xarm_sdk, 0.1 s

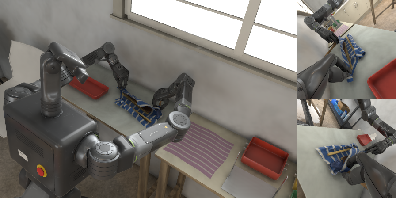R 614 -99 819, 9 5 -99, -43 90 1, 4, tips 16 40 123, 25 60 126, 7 59 126, -10 42 56, -22 41 51. L 624 179 819, 0 -8 -100, 10 99 -8, 0, tips 12 -45 124, 25 -47 125, 7 -55 128, -10 -43 56, -22 -42 51. Base. Camera -319 -608 1757, 65 41 -64, 58 -81 7
right.set_servo_cartesian([614.4, -99.0, 818.8, 179.7, 6.1, -154.8])
right.set_gripper_position(31)
right.move_thumb(16.5, 40.5, 123.0)
right.move_index(25.3, 59.6, 126.1)
right.move_middle(7.4, 58.5, 126.4)
right.move_ring(-9.9, 42.1, 55.9)
right.move_little(-21.8, 41.3, 50.8)
left.set_servo_cartesian([623.6, 178.6, 818.6, -175.2, 0.4, 174.2])
left.set_gripper_position(0)
left.move_thumb(11.9, -45.4, 124.1)
left.move_index(24.6, -47.5, 124.8)
left.move_middle(6.6, -55.5, 128.0)
left.move_ring(-10.0, -42.7, 56.1)
left.move_little(-22.2, -41.9, 51.2)
base.move(0.0, 0.0, 0.0)

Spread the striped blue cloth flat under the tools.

right.set_servo_cartesian([615.9, -104.9, 818.6, 180.1, 6.0, -154.6])
right.set_gripper_position(0)
right.move_thumb(20.3, 75.4, 101.9)
right.move_index(19.6, 36.1, 115.4)
right.move_middle(4.5, 36.4, 113.9)
right.move_ring(-10.1, 41.8, 56.4)
right.move_little(-21.4, 41.3, 50.7)
left.set_servo_cartesian([623.9, 188.6, 817.4, -176.0, 0.3, 174.5])
left.move_thumb(20.8, -84.5, 100.1)
left.move_index(16.6, -28.5, 114.1)
left.move_middle(3.5, -29.2, 111.1)
left.move_ring(-10.1, -42.8, 55.9)
left.move_little(-21.8, -41.7, 51.4)
base.move(0.0, -0.1, 0.0)
